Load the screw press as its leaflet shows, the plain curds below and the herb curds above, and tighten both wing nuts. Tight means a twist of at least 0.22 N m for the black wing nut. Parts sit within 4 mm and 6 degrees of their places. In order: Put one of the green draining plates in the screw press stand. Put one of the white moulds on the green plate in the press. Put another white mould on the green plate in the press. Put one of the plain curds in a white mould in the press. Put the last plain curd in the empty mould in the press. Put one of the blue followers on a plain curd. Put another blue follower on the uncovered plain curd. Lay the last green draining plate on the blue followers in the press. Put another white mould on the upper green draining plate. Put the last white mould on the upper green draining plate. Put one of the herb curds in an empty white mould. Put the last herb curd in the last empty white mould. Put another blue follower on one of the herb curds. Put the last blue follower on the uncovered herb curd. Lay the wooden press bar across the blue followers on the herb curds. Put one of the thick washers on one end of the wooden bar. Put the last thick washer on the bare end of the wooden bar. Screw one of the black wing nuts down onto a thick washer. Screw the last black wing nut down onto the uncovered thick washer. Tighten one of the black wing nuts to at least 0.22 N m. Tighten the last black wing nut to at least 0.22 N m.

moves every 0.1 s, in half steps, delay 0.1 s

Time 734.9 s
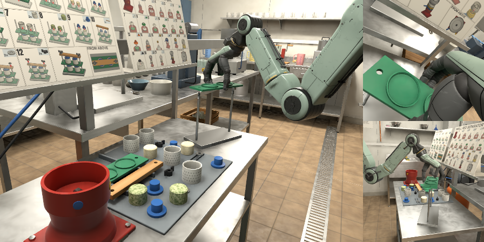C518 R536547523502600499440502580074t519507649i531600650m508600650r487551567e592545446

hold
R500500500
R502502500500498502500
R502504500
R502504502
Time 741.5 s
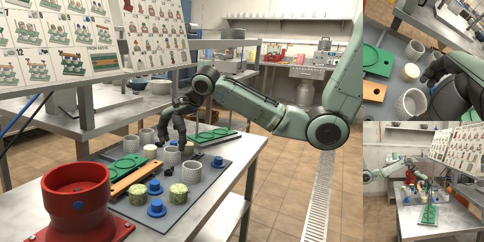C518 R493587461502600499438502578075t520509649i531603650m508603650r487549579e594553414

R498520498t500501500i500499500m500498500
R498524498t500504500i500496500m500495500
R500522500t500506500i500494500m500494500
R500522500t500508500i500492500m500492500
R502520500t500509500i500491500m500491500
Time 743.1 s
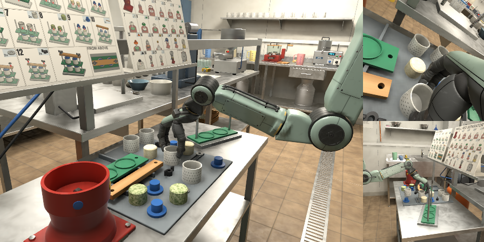C518 R494591462502600499438502578052t520519649i530590650m508591650r487549572e596554414

R535440520r500501497
R556436531
R570446544500502500500r500501497
R578462553
R579480560500502498500
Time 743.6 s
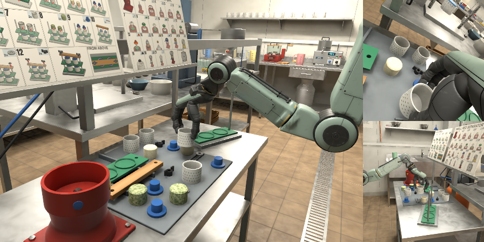C518 R509577471501600499438501579052t520519648i531590650m508591650r487551568e602555414

R581492562
R580496566500502498500
R578496568
R569496574500502500500
R557500582
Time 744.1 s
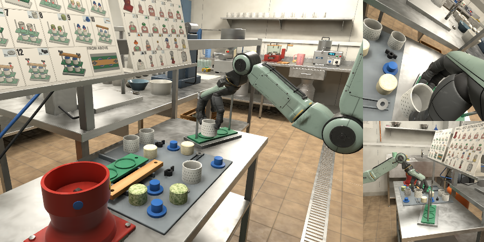C518 R532576492501600499439502580052t520519648i531590650m508591650r487551568e609555414

R530506588500502498500
R501512591502504498500
R476524585
R464536573
R470540550
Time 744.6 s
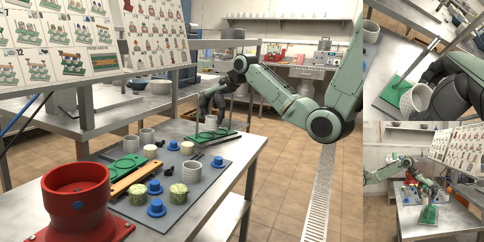C518 R531581513502600498441503580052t520519648i531590650m508591650r487551568e601553427

R482538525
R491524507
hold
hold
hold
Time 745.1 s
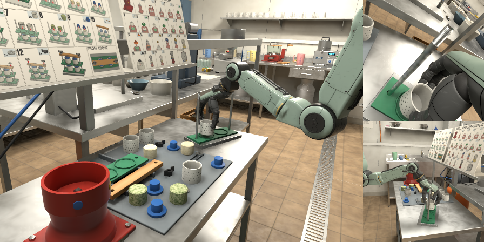C518 R528587517502600499441502581052t520519648i531590650m508591650r487551568e600552428

hold
hold
R500500500500500498500
R500502500503500496500
R500504500
R500508500502500498500
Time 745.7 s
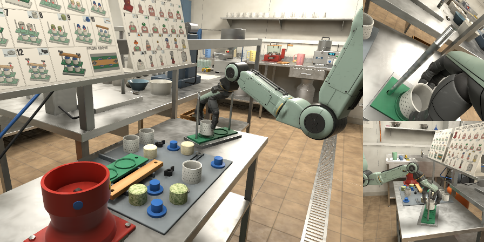C518 R528587517504600501441502581052t520519648i531590650m508591650r487551568e600552428

R500510500
R500510500
R500510500
R500510500
R500508498
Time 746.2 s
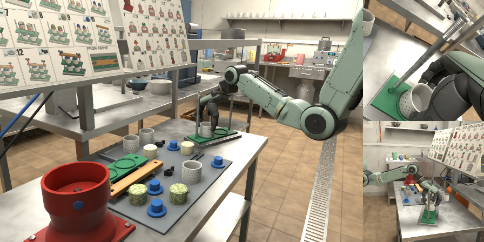C518 R528590517504600501441501581052t520519648i531590650m508590650r487551568e600553427

R500500500
hold
R500500500
hold
hold
hold
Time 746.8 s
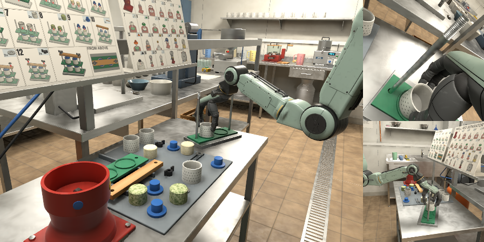C518 R528590517504600501441501581052t520519648i531590650m508590650r487551568e600553427

R500500498t501512499r500501500
Rt500505500i500498500m500497499
R500500500500498500500t500499500i500501500m500501500r500499500
Rr500499500
Ri500501500m500501500
R500496500t500499500i500501500m500501500
R500476500t500498500i500502500m500502500
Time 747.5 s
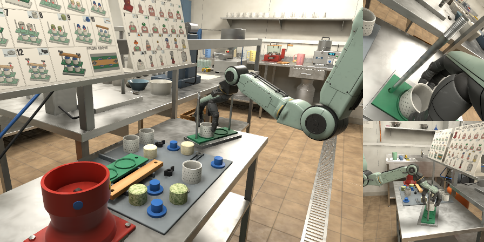C518 R528590517504600501440501580056t520517649i531592650m508592650r487550568e600553427

R501456496
R513450482t500496500i500505500m500506500r500500502
R527452462500500498500t500494500i500508500m500509500r500499506
R537462437t500494500i500508500m500508500r500499506
R538472419501500496500m500505500r500499507
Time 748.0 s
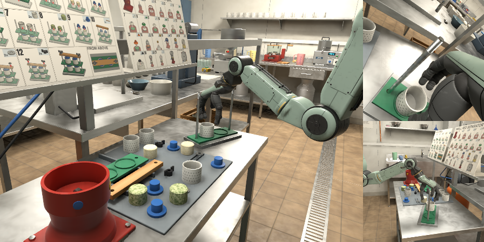C518 R533577509504600502440501580071t519511649i531601650m508601650r487549573e603554423

R518484414501498496500r500499506
R489494417501498496500i500501500r500499505
R453504427
R425508441501500496500
R405506464501498496500
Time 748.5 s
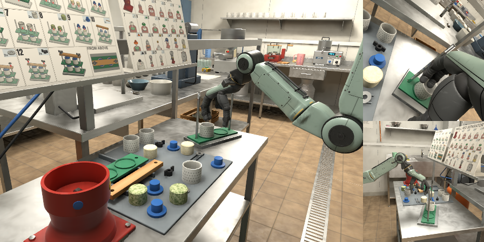C518 R529576489507600504440501580075t519509649i531603650m508603650r487548579e607555415

R397502485501498496500
R394498501
R397496511500498498500
R396498513502498498500
R397500509
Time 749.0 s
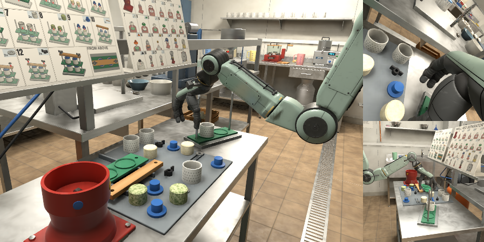C518 R498576488512599506439503579075t519509649i531603650m508603650r487548579e585550424

R398506504502498498500
R397510499
R396516493504500501500
R400520490504500501500
R409524489502498498500
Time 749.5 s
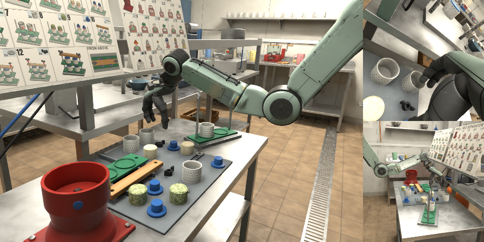C518 R472579488514599507439503579075t519509649i531603650m508603650r487548579e563538429

R417526488502498500500
R435528489
R455530493502498502500
R474522496
hold
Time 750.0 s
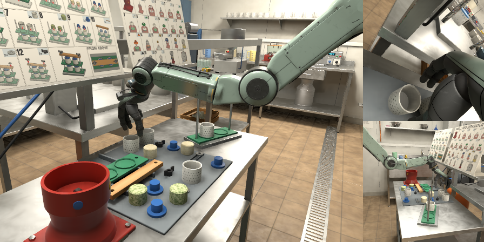C518 R453586485515598509438503578075t519509649i531603650m508603650r487548579e550528430

hold
hold
hold
hold
R500512500
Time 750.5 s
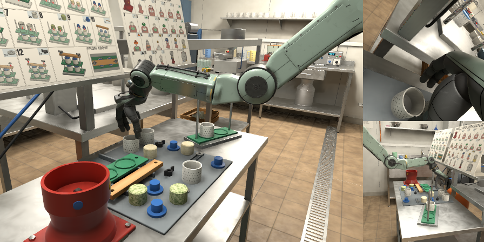C518 R453586485515599509438502578075t519509649i531603650m508603650r487548579e550529430

R498522498t500502500i500497500m500498500
R498526498i500499500m500499500
R500524500t500506500i500497500m500498499r500500499
R500524500t500502500m500499500r500500501
R500522500t500504500i500495500m500495500
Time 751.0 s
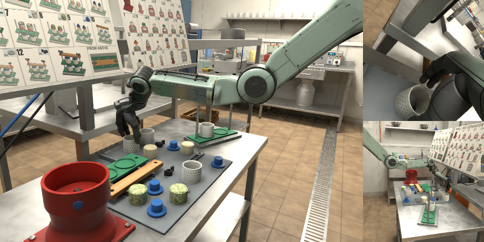C518 R453593484515599509438502578068t520513649i531600650m508601649r487548579e550528430

R500512500t500506500i500492500m500492500r500500501
Rt500509500i500490500m500490500
Rt500510500i500494500m500490500
Rt500498500i500501500m500495500
Rt500502500i500499500m500500499r500500499
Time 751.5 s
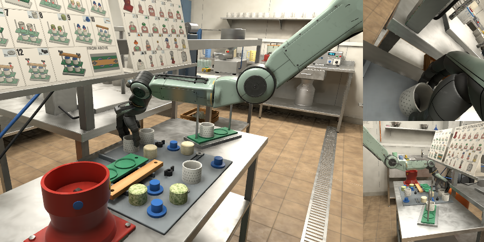C518 R453595484515599509438502578055t520518649i531592650m508591650r487548580e550528430

Rt500507499i499496500m500498499r500500497
Rt501514498i499493499m500496498r500500496
Rm500495499r500500496
R500496500t501513499i500492499m500493499r500500496
R504474503r500500497
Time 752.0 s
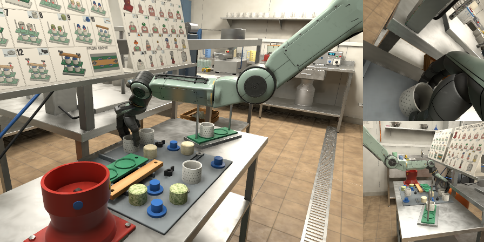C518 R453595484515599509438502578053t520519648i531592650m508591649r487548575e550528430

R512452504r500500497
R529438509500502500500r500501497
R544432515
R558440530t501514498r500501497
R570452546
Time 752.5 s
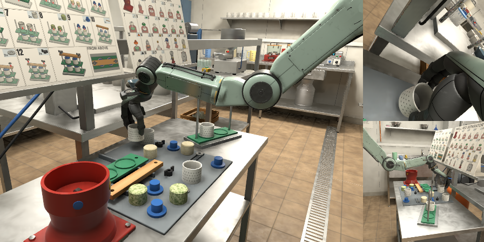C518 R460580487514599509438501579053t520519649i531591650m508591650r487549571e557534430

R573468559r500501498
R574484571500502498500
R572496579t501513498i499493499r500502499
R570500580
R572500579500502498500
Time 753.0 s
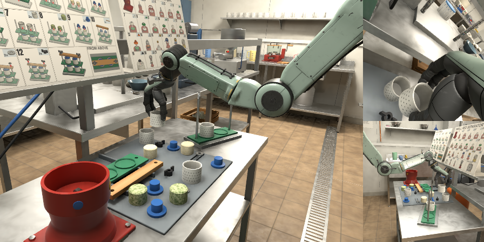C518 R483574508514599509439502579053t520519649i531591650m508591650r487552568e569539436

R573498575
R575496571500502500500
R580494566
R583492562
R586494559500502498500
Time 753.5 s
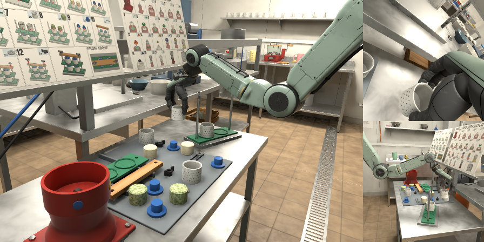C518 R505573527514599509440502580053t520519649i531591650m508591650r487552568e579542443

R589500549
R594504542
R597512524500502500500
R599522504
R590536484
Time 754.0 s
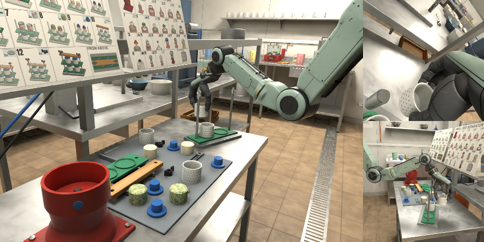C518 R529575536515599508441502581053t520519649i531591650m508591650r487552568e592547442

R578546468500502498500
R556550467
R534544477
R516530488
R505512495
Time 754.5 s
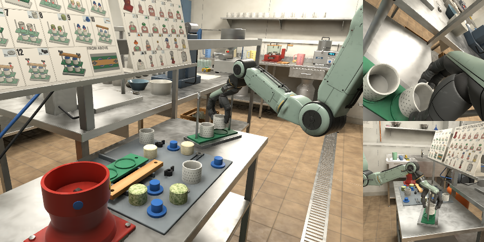C518 R545586529515599508441502581053t520519649i531591650m508591650r487552568e602552430

hold
hold
hold
R500500500
R500504502
R500506502
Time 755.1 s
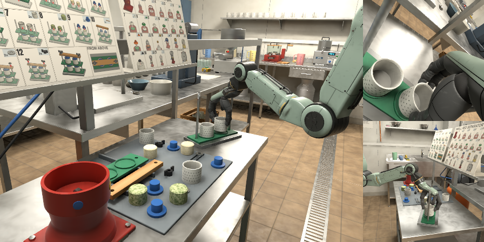C518 R545588529516598508441503581053t520519649i531591650m508591650r487552568e602552430

R500508500
R500510500
R500510500
R500510500
R500510498
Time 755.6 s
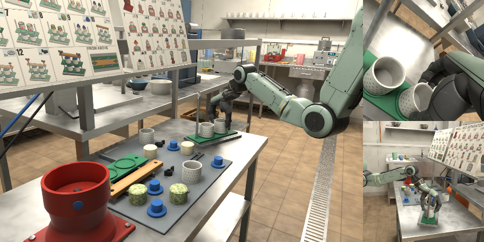C518 R545590529516598508441503581053t520519649i531591650m508591650r487552568e602552430

R500508498
R500500500
hold
hold
hold
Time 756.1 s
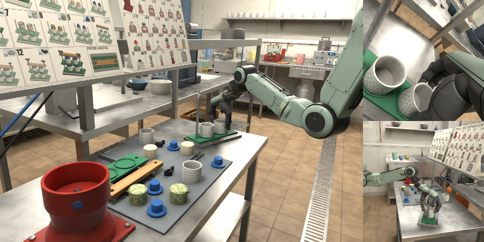C518 R545590529515598508441502581053t520519649i531591650m508591650r487552568e602552430

hold
R500500500
Rt501508499i499496499m500497499
R500500500500498500500t500501500i500499500m500499500
Rt500499500i500501500m500501500
hold
Ri500501500m500501500
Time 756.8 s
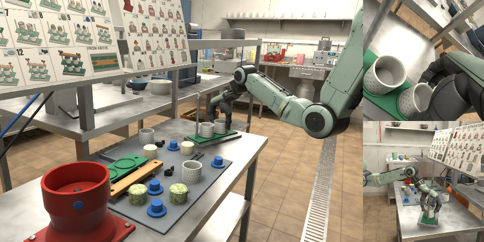C518 R545590529515598508441502581056t520517649i531592650m508592650r487552568e602552430

Rt500499500i500501500m500501500
R500492500t500496500i500504500m500505500
R500470498t500492500i500508500m500509500r500498505
R499450496t500498500i500503500m500503500r500499506
R496444485500498502500t500499500i500502500m500502500r500499506
R493450466t500502500r500499506
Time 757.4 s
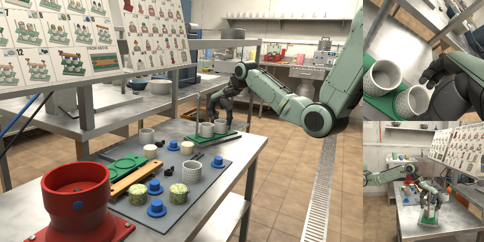C518 R545583529515599509441502580067t520512649i531598650m508598650r487550573e602552431

R490464440498500502500r500498505
R485474417497500504500r500499504
R481484406495500503500
R475492405r500500501
R469498408496498501500
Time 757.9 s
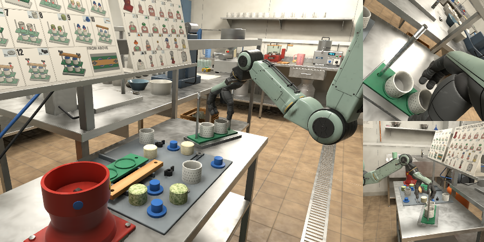C518 R540574506512599507440501580066t520513649i531598650m508599650r487549579e606555420

R458504412495498503500
R442508424495500503500
R425510437495500503500
R415512452495498503500
R409512463495498505500
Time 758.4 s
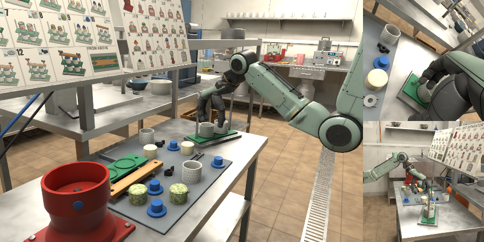C518 R522576486509599505439502579066t520513649i531598650m508599650r487549579e604555416

R408510471495498505500
R408510471
R408512471497498506500
R407514473
R407516475497500506500
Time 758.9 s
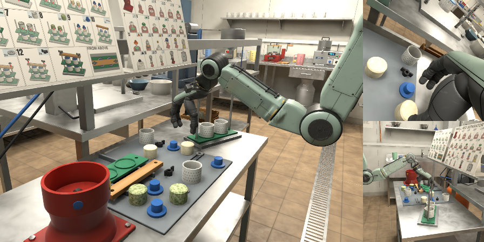C518 R496580478506600502438502579066t520513649i531598650m508599650r487549579e589551420

R407520475497500506500
R411526475497498506500
R424530479497498506500
R449532488
R473530493
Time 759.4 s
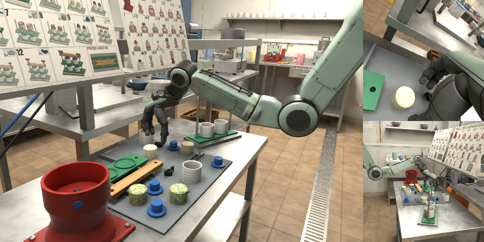C518 R475587472503600499438503578066t520513649i531598650m509599650r487549579e575546421

R490516498
R500504500
hold
hold
R502512500
